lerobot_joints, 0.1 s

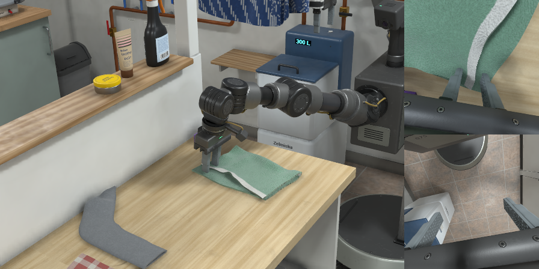R joints 159 -6 -121 67 66 107 -57, 312 51 207, 0 0 -100, 0 100 0, 110. L joints 153 57 130 19 -18 99 88, 278 873 20, 17 -4 -99, 8 100 -3, 33. Torso joints 369. Camera -604 2133 879, 52 -73 -44, -82 -57 -4
{"right_j1.pos": 158.9, "right_j2.pos": -5.8, "right_j3.pos": -121.0, "right_j4.pos": 67.1, "right_j5.pos": 66.1, "right_j6.pos": 106.6, "right_j7.pos": -57.0, "right_grip.pos": 100, "left_j1.pos": 152.7, "left_j2.pos": 57.3, "left_j3.pos": 129.7, "left_j4.pos": 19.4, "left_j5.pos": -17.9, "left_j6.pos": 98.8, "left_j7.pos": 88.3, "left_grip.pos": 30, "t1.pos": 368.5}

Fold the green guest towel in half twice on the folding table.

{"right_j1.pos": 158.8, "right_j2.pos": -5.9, "right_j3.pos": -120.9, "right_j4.pos": 67.0, "right_j5.pos": 65.9, "right_j6.pos": 106.6, "right_j7.pos": -57.0, "right_grip.pos": 100, "left_j1.pos": 153.6, "left_j2.pos": 56.6, "left_j3.pos": 129.2, "left_j4.pos": 21.7, "left_j5.pos": -19.6, "left_j6.pos": 97.5, "left_j7.pos": 86.8, "left_grip.pos": 21, "t1.pos": 368.4}
